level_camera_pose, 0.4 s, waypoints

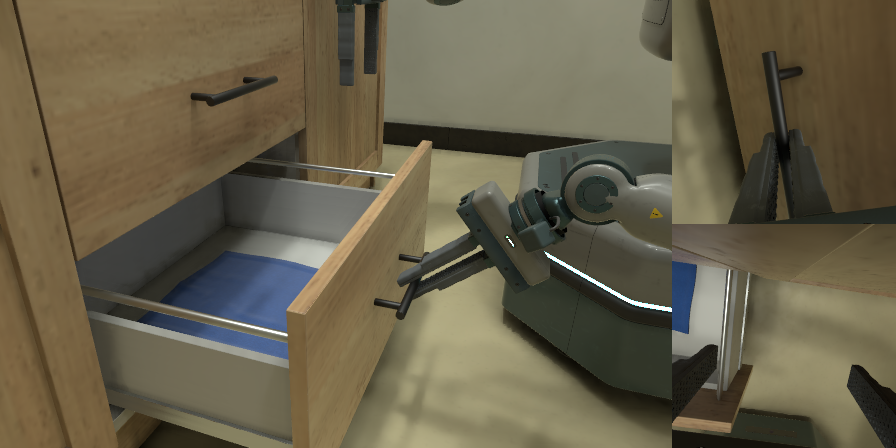R 43 148 992, 0 100 0, 35 0 94, 128. L 103 370 611, -72 64 27, -60 -77 22, 12. Camera 558, 0 42 91, 100 0 0
R511537498500600500535500594128 L526593403428564527440423522012

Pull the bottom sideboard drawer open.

L535592400428564527440423522000
